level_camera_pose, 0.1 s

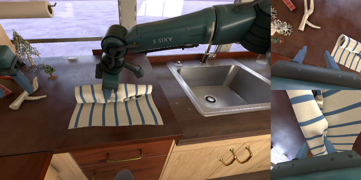R -104 290 363, -28 92 27, 9 30 -95, 50. L -329 213 262, -7 97 24, 97 0 26, 60. Base. Camera 1327, 0 63 78, 100 0 0
R474573341472592527509530405050 L418553316493597524597500526060 B500500500

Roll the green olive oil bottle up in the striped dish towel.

R475573337469579553508557419040
